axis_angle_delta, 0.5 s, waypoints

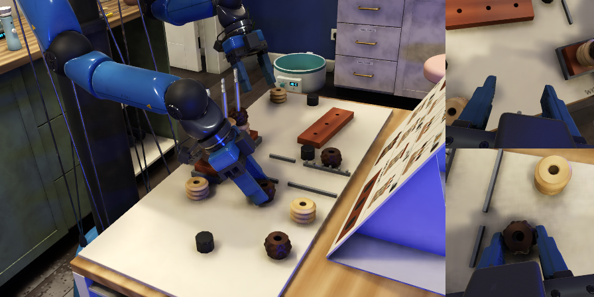R 637 -73 31, 44 33 -84, 61 -79 0, 43. L 406 183 103, 53 -11 -84, -19 -98 0, 62. Base. Camera 1149 -620 559, -64 58 -50, 70 71 -7

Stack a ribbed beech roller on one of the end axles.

right position: 0.0 0.0 0.0; gripper: 3.2
left position: -2.6 7.9 -2.4; rotation: 0.01 -0.01 1.00 19.7
